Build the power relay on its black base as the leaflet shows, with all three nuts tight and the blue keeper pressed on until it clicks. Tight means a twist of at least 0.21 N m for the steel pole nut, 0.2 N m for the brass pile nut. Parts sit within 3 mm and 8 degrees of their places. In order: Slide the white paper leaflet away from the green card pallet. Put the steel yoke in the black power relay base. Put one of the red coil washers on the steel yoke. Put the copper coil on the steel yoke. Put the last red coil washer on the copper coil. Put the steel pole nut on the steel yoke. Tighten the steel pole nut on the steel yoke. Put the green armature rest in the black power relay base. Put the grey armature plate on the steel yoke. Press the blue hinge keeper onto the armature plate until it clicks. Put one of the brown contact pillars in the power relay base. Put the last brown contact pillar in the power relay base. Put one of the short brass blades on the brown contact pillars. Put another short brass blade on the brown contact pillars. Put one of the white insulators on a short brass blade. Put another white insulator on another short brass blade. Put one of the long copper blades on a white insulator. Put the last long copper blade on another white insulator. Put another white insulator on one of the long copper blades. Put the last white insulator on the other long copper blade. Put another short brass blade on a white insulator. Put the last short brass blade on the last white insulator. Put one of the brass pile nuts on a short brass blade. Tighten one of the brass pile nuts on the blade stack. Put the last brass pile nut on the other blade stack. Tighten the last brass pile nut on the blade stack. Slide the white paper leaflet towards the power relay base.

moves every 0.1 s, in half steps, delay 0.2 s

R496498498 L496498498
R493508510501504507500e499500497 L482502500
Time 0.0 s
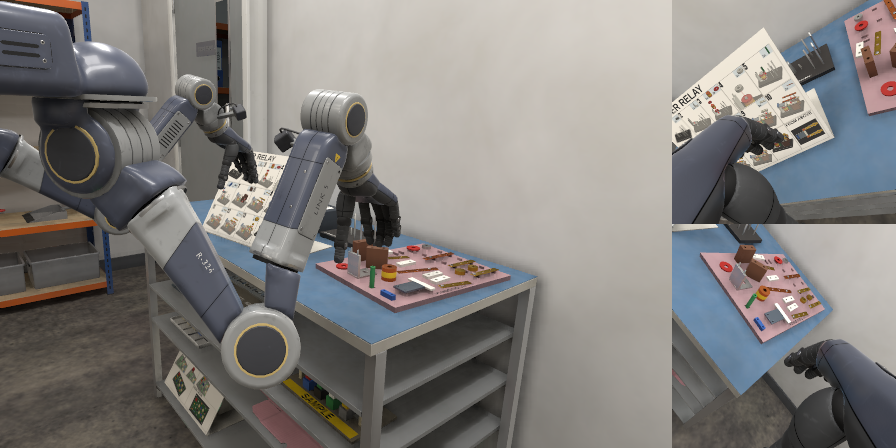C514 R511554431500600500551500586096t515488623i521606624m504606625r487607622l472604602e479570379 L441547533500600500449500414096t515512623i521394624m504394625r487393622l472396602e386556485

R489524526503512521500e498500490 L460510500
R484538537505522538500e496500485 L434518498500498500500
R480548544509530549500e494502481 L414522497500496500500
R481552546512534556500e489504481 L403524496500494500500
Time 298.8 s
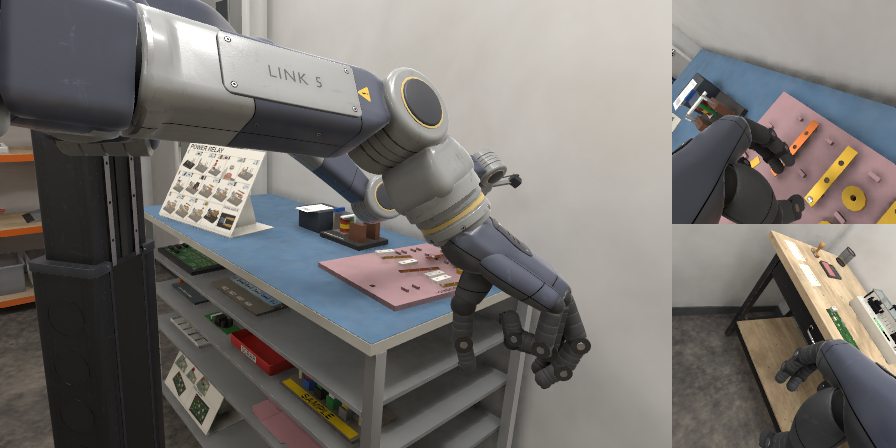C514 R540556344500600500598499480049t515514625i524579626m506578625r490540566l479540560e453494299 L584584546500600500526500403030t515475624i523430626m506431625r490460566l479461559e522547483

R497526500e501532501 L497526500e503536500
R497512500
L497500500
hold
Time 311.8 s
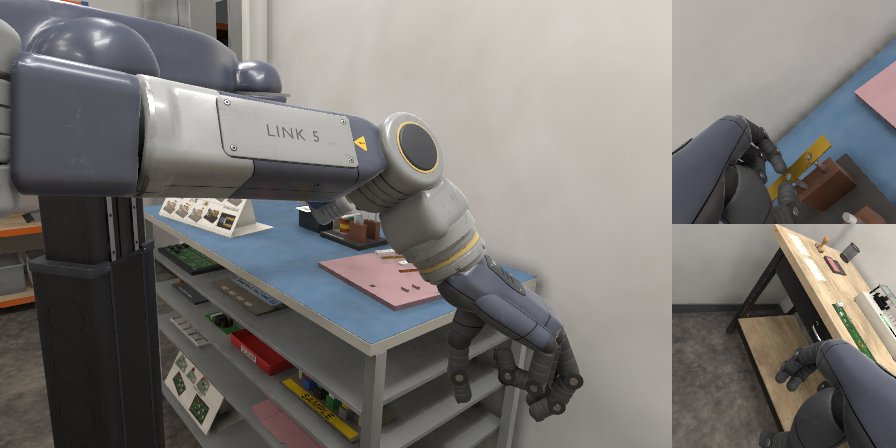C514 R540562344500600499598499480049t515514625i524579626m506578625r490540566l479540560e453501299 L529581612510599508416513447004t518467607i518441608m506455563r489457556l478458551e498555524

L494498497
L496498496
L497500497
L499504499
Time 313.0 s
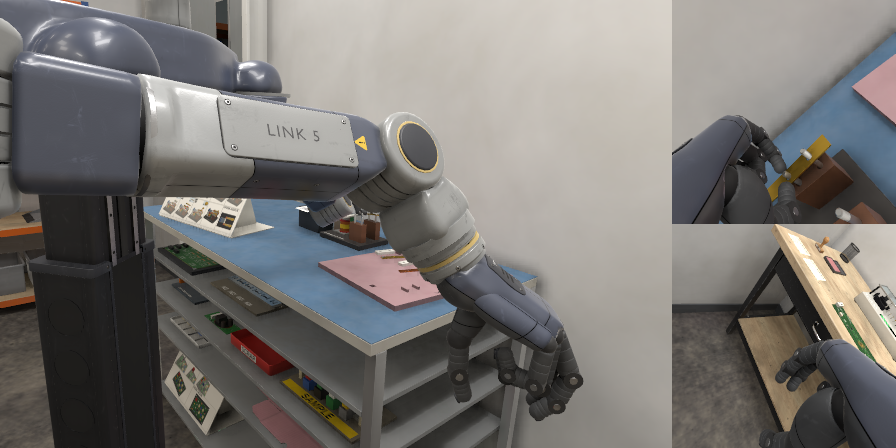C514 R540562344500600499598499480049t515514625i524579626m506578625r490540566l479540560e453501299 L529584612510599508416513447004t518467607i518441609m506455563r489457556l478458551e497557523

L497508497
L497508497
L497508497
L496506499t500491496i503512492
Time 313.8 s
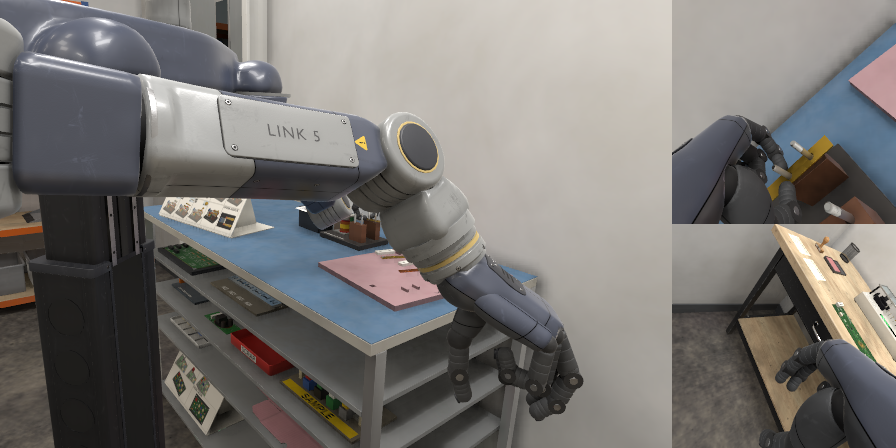C514 R540562344500600499598499480049t515514625i524579626m506578625r490540566l479540560e453501299 L529588612510599508417513446004t519467607i521441609m506455563r489457556l478458551e497558522

hold
hold
hold
hold
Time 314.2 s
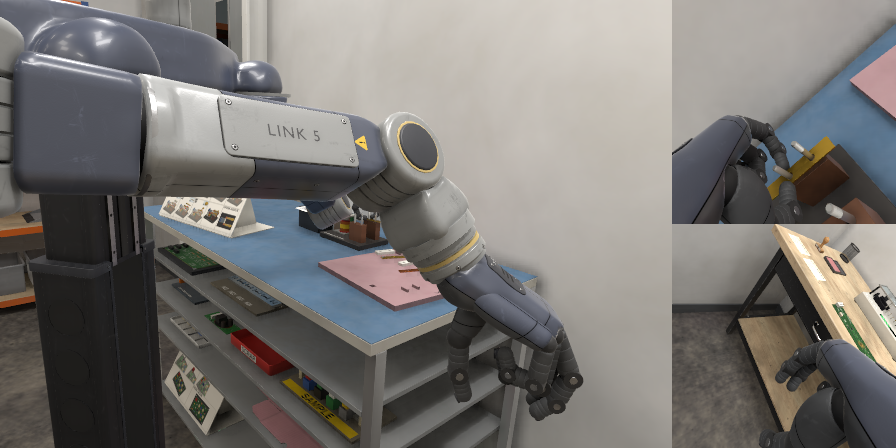C514 R540562344500600499598499480049t515514625i524579626m506578625r490540566l479540560e453501299 L529588612510599508417513446004t519467607i522441609m506455563r489457556l478458551e497557522

hold
L497496494t499493497i499511493
L499494493t499497499i499504498
Lt500501500i500499500
Lt501502500i501498500
Lt501504501i501496500
Lt500505501i501495500
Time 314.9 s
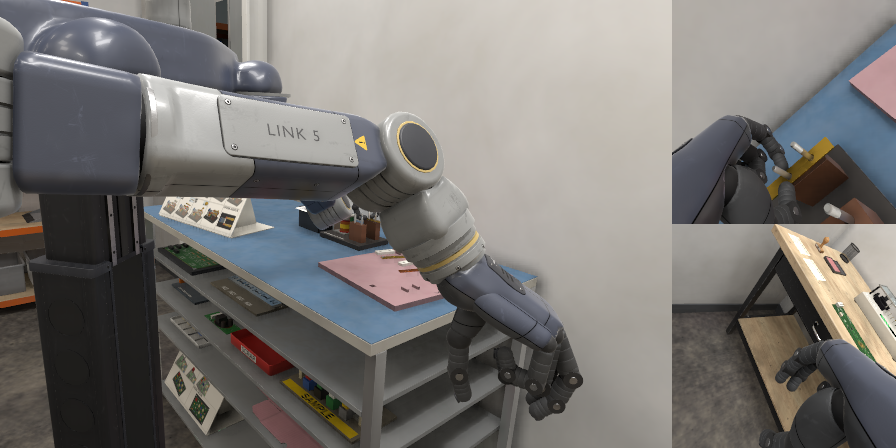C514 R540562344500600499598499480049t515514625i524579626m506578625r490540566l479540560e453501299 L529587612510599508417513446005t518467607i521440609m506455563r489457556l478458551e497558522

L497498500t500503500i499495500m500501505r500500503l500500502
Lt499502499i498497499m500502507r501502506l501502505
L497494500i497499499m500502508r500501504l501503505
L497476500i497500499m500500506r501503504l501502505
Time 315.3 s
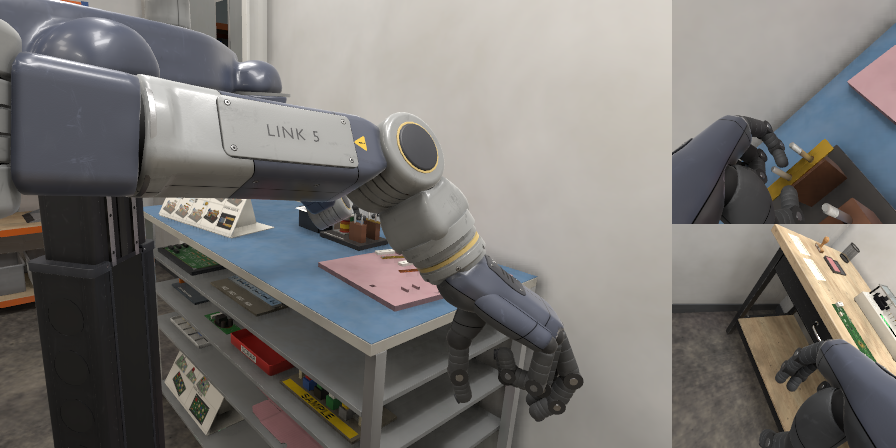C514 R540562344500600499598499480049t515514625i524579626m506578625r490540566l479540560e453501299 L529587611510599508416513447011t518471607i521434609m506456567r490458559l478459553e497558522

L497456497500496500500m500500504r500501505l500500503
L506444486499478499500m500499503r500502503l501500502
L517444475496458499500r500500502l501500502
L528462462493444498500r500500501
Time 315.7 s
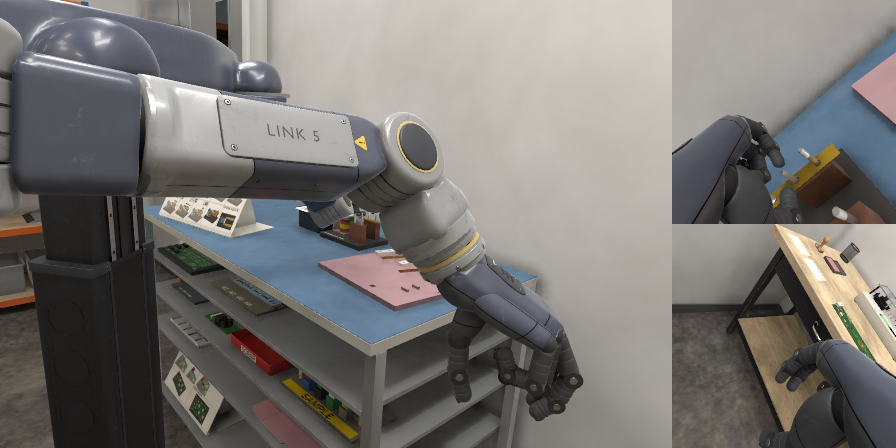C514 R540562344500600499598499480049t515514625i524579626m506578625r490540566l479540560e453501299 L528581611510599508418513444011t518472606i518434608m506457573r490460564l478460558e499557521

L533484457493438498500
L532500455493436498500
L529506458493436496500
L528510462493436496500
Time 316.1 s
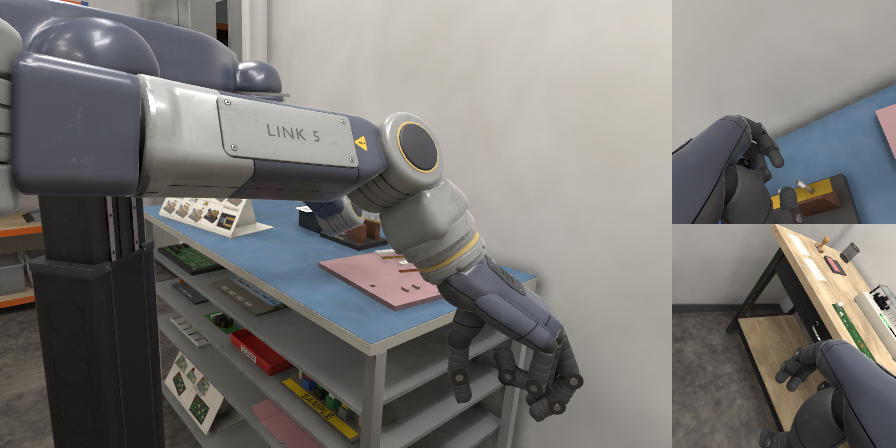C514 R540562344500600499598499480049t515514625i524579626m506578625r490540566l479540560e453501299 L535575603508599508450510414012t518472606i518434608m506456574r490460566l479461559e506561508

L528512462493436496500
L528512462494436494500
L528512462497436494500
L526514464497434494500
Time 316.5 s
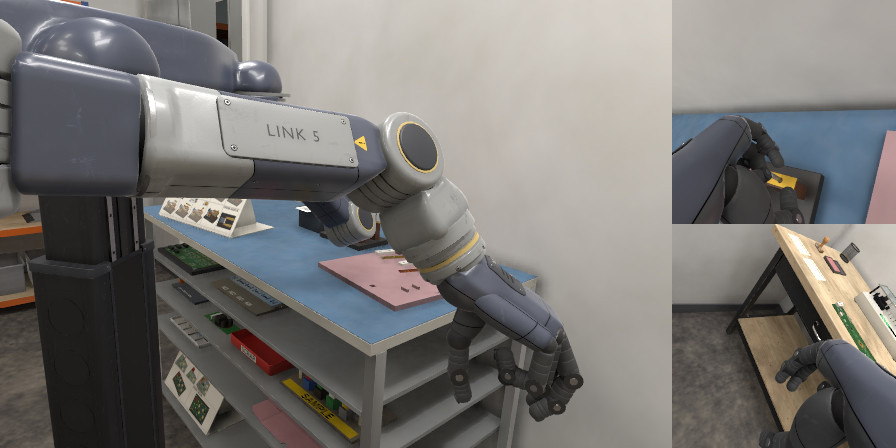C514 R540562344500600499598499480049t515514625i524579626m506578625r490540566l479540560e453501299 L541577594508599507497507400012t518472606i518434608m506456574r490460566l479461559e511562498

L526516464497434494500
L525516462499436493500
L525516462500436492500
L528522459500436492500
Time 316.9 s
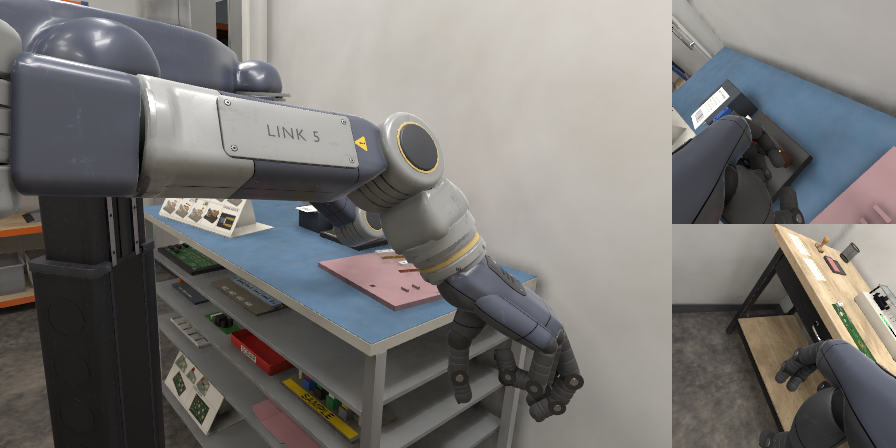C514 R540562344500600499598499480049t515514625i524579626m506578625r490540566l479540560e453501299 L548581586509599509545504411012t518472606i518434608m506456574r490460566l479461559e517559494

L528528459502438493500
L520532469500450494500
L512530483501464496500
L503520492500482497500
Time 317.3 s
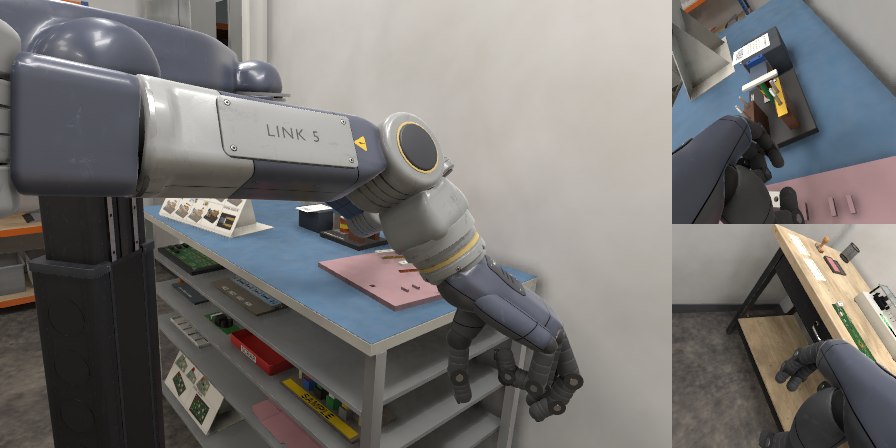C514 R540562344500600499598499480049t515514625i524579626m506578625r490540566l479540560e453501299 L554587577509598515583501444012t518472606i518434608m506456574r490460566l479461559e522552495

hold
hold
hold
B503498496
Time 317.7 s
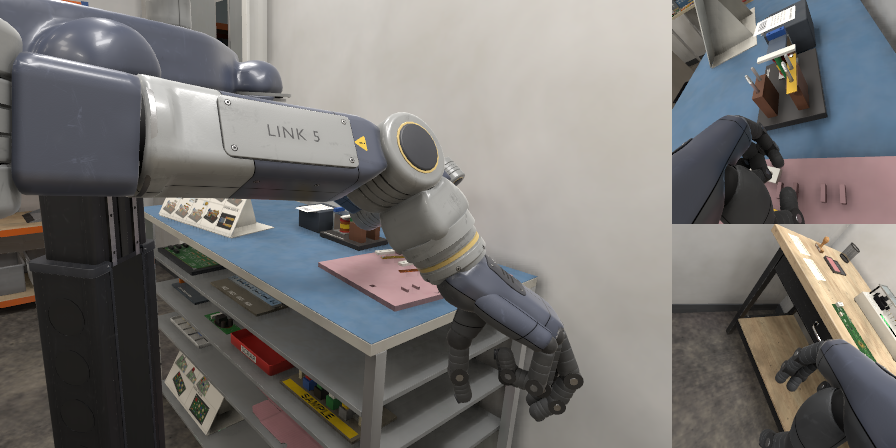C514 R540562344500600499598499480049t515514625i524579626m506578625r490540566l479540560e453501299 L555590576509598516587500451012t518472606i518434608m506456574r490460566l479461559e522550496

B513490486
B526481473
B536473462
B540470457
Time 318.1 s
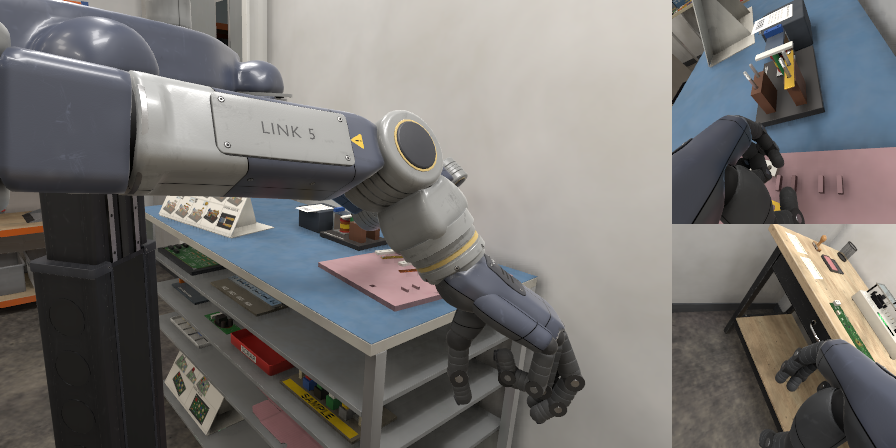C514 R540561339501600499597499477049t515514625i524579626m506578625r490540566l479540560e452501293 L561590570510598515586499449012t518472606i518434608m506456574r490460566l479461559e530550487

B538471459
L495498503500498500500 B530477467
B518486480
hold
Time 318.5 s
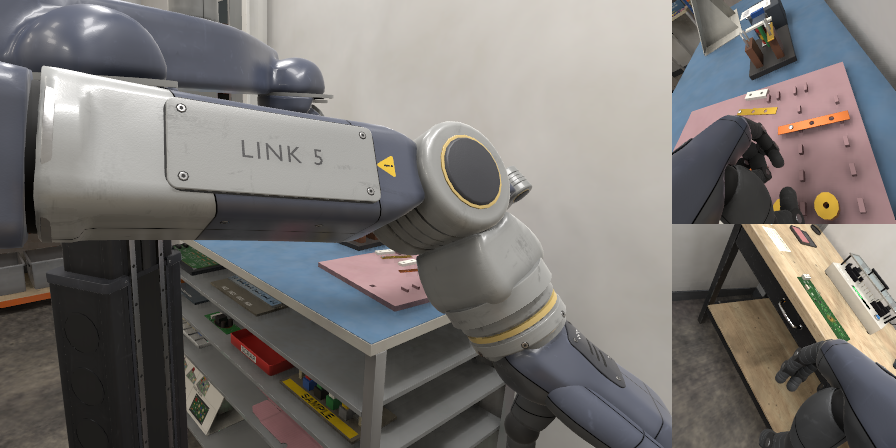C514 R543563307500600500594500465049t515514625i524579626m506578625r490540566l479540560e449501276 L594590533510598515579501438012t518472606i518434608m506456574r490460566l479461559e549550459

hold
hold
hold
hold
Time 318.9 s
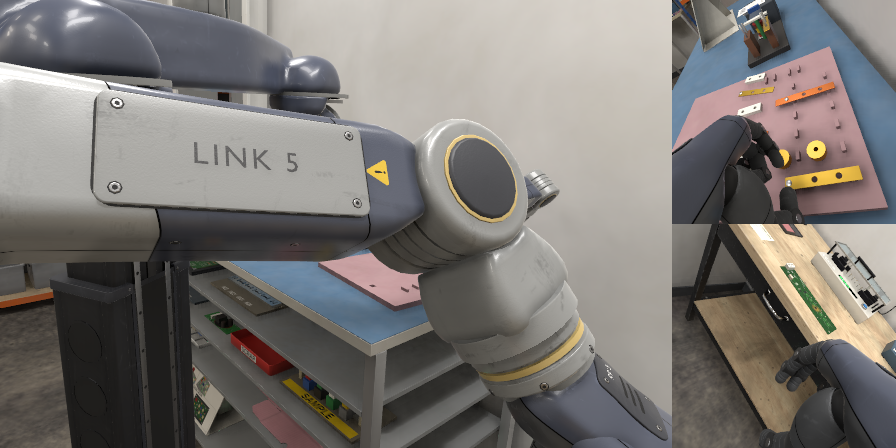C514 R541561304501600499593499463049t515514625i524579626m506578625r490540566l479540560e448501274 L596590530511598514578500437012t518472606i518434608m506456574r490460566l479461559e551550457

hold
hold
hold
hold
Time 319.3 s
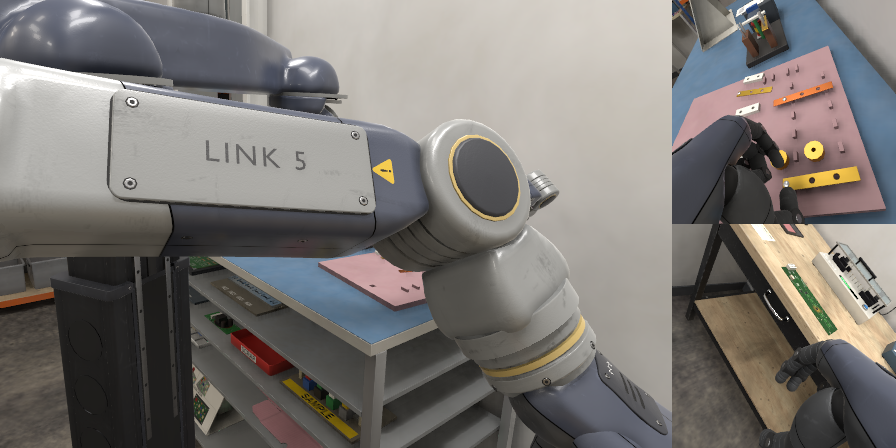C514 R542562303500600500593500463049t515514625i524579626m506578625r490540566l479540560e448501274 L597590528511598514578500437012t518472606i518434608m506456574r490460566l479461559e551550456

hold
L503514507
L505530516
L504538518
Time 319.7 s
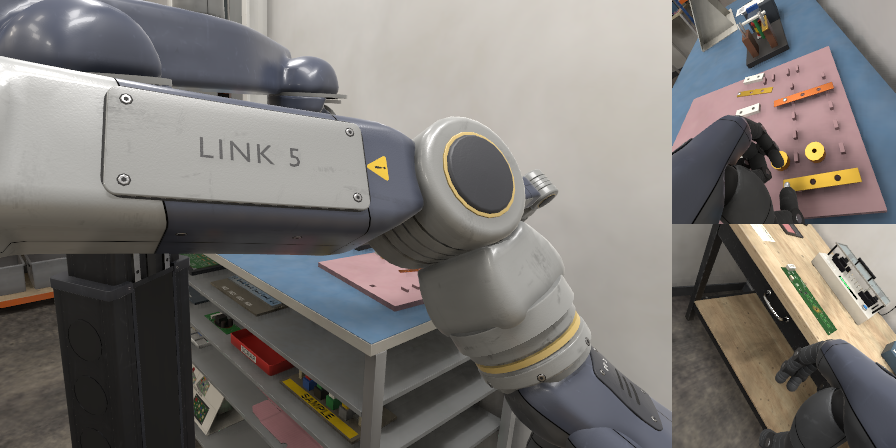C514 R542562303500600499593499463049t515514625i524579626m506578625r490540566l479540560e448501274 L597590529511598514578500437012t518472606i518434608m506456574r490460566l479461559e551550457

L503540517
L500536510
L498526503
L498514499
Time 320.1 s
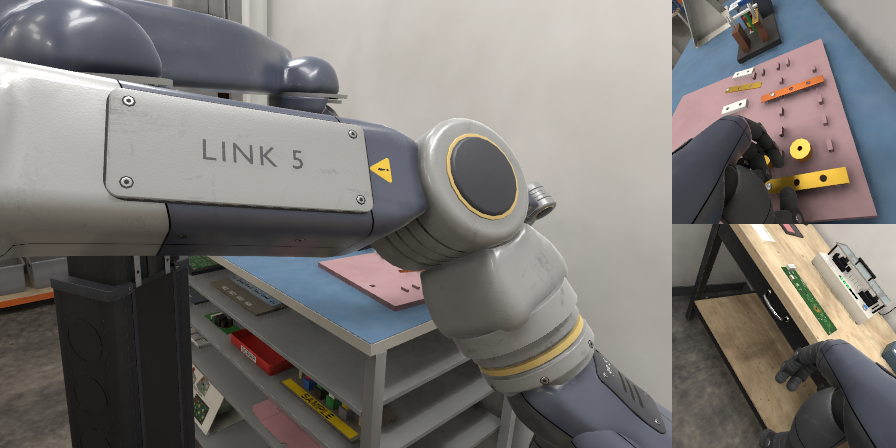C514 R542562303500600499593499463049t515514625i524579626m506578625r490540566l479540560e448501274 L598599533511598514578500437012t518472606i518434608m506456574r490460566l479461559e551549462

hold
hold
hold
L498496499t500496500i500504500
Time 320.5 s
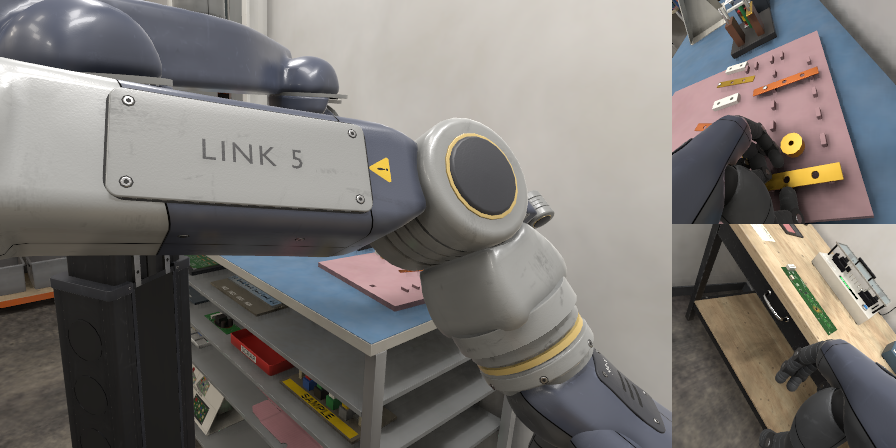C514 R542562303500600499593499463049t515514625i524579626m506578625r490540566l479540560e448501274 L599602533511598514578500437012t518472606i518434608m506456574r490460566l479461559e550549462

L498494499498498499500t500495500i501505500
Li501505500
L496498499500500500500i501505500
Li500505500
L498498499t500502500i500502499
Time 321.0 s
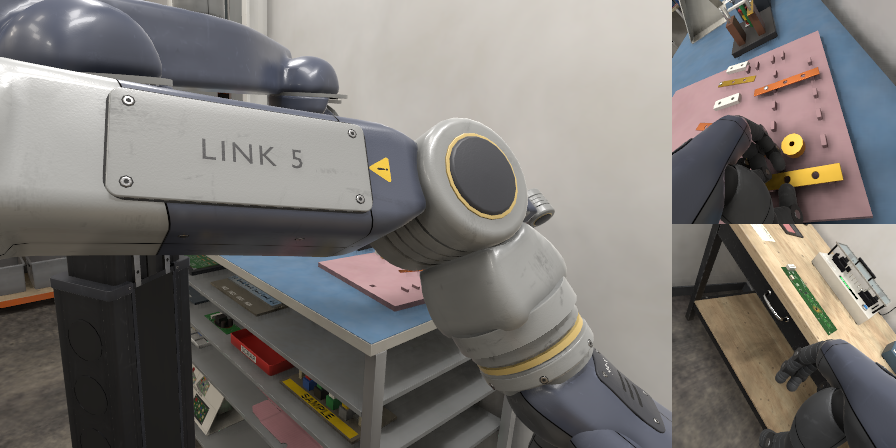C514 R542562303500600499593499463049t515514625i524579626m506578625r490540566l479540560e448501274 L599601533511598514578499438005t518468606i519439608m506456574r490460566l479461559e550549462

Lt500498498i500505497m500500498r500499498l500500499
Lt500493496i501507495m500500497r500500497l500500497
Lt500492496i501507496m500500497
Lt501490496i502509496m500500497r500500497
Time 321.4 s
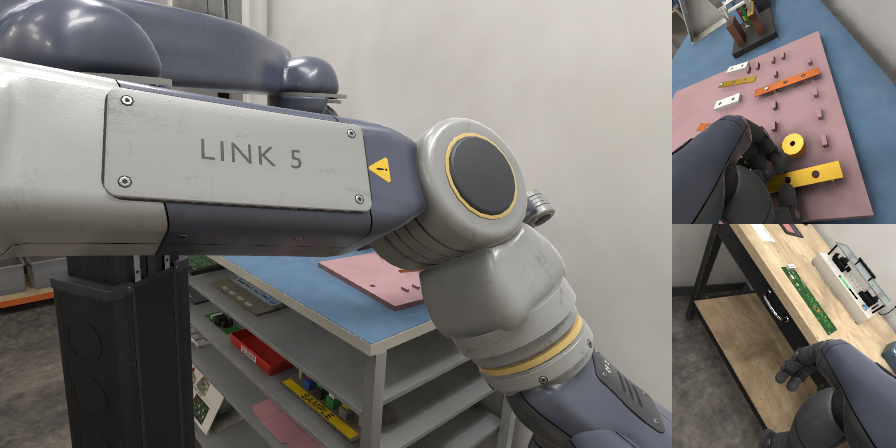C514 R542562303500600499593499463049t515514625i524579626m506578625r490540566l479540560e448501274 L599601533511598514578500438005t518468606i518441608m506456573r490460565l479461559e551549462

Lm500500497r500500497l501499498
Li502510495m500500497l501499498
L497496500500502500500t500491495m500500497r500500497l501499498
L496480502500508500500m500500497l500500498
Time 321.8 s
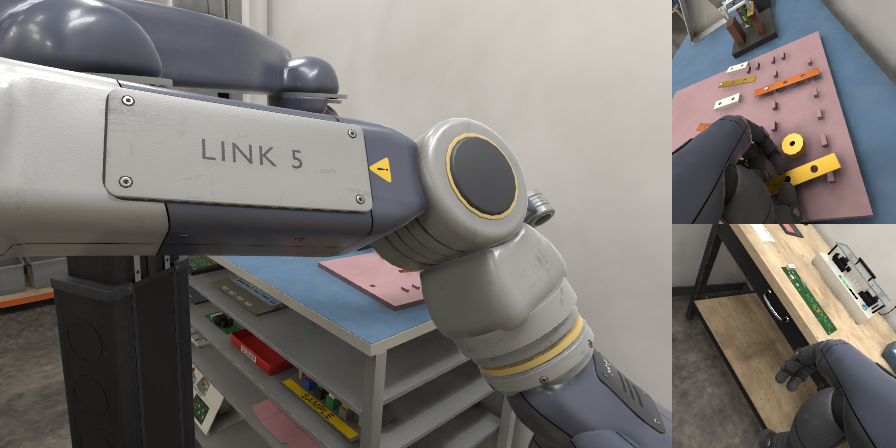C514 R542562303500600499593499463049t515514625i524579626m506578625r490540566l479540560e448501274 L599601533511598514578500438004t518468607i519441608m506456569r490460561l479460556e551549462

L495460504500518500500
L493456507500534500500m500500497r500499498l500500498
L487464511501548498500
L485470514500554497500
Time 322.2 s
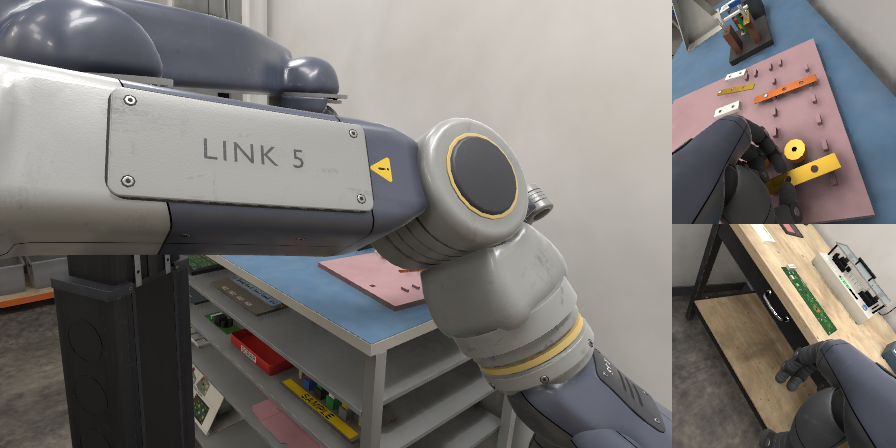C514 R542562303500600499593499463049t515514625i524579626m506578625r490540566l479540560e448501274 L598596533513598512571500430004t518468607i519441608m506456566r490460559l479460553e549553458

L487474515498556499500m500499498r499499498l500499499
L487478518500556500500
L487480518501556498500
L485480517500556497500r500498499l500499499
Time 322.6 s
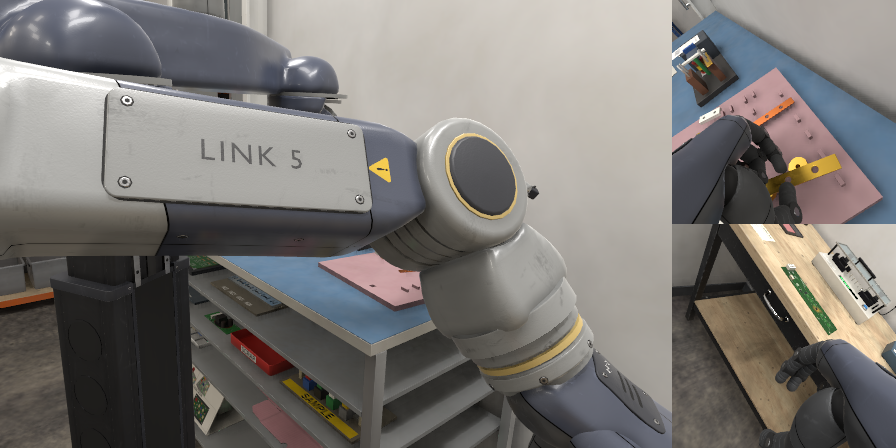C514 R542562303500600499593499463049t515514625i524579626m506578625r490540566l479540560e448501274 L596589536517598505537499407004t518467607i519441608m506455563r490459557l479459552e543561454

L485480517498556499500
L485482517500556500500
L484482518500556500500
L484482518498556499500
